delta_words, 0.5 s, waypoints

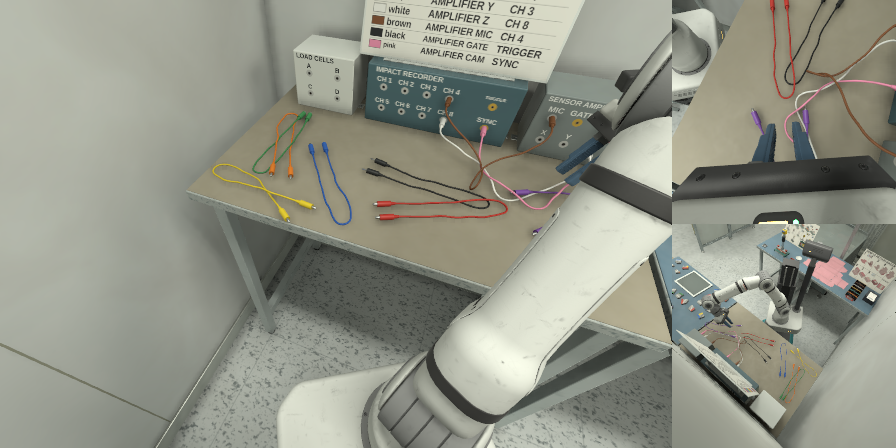R 427 378 449, -50 87 -2, -6 -1 100, 22. Base. Head -10 49. Camera 475, 0 76 65, 100 0 0

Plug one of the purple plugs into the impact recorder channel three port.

R left 16 down 36 near 48 ccw 30 B500500500 E501500
